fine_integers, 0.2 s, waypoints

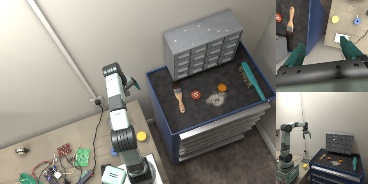R 363 -127 276, -15 -20 -97, -34 93 -14, 94. Camera -267 -123 1519, 45 -3 -89, -32 -94 -13
36278,-12689,27594,4978,-29050,2565,9400

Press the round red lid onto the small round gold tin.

35673,-17230,25658,6833,-27883,3654,9400
